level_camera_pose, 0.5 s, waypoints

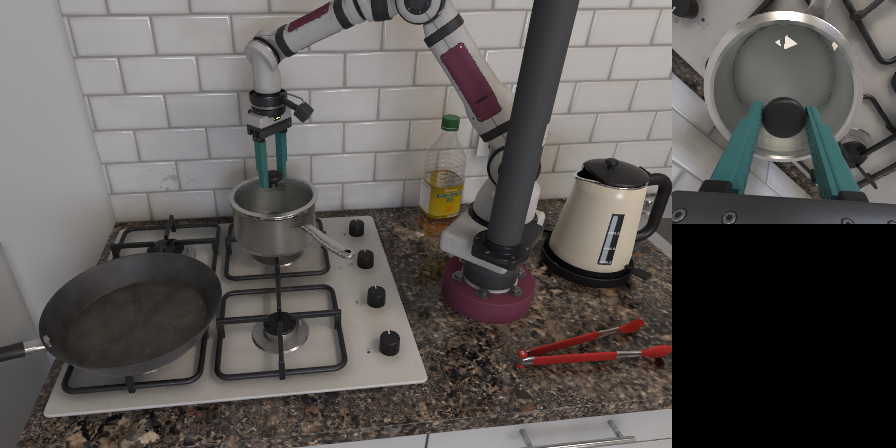R -121 472 912, 0 100 0, -62 0 -79, 40. Camera 652, 1 54 84, 100 -1 0
R470618478500600500438500421040

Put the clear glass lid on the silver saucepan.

R470619478500600500438500421078
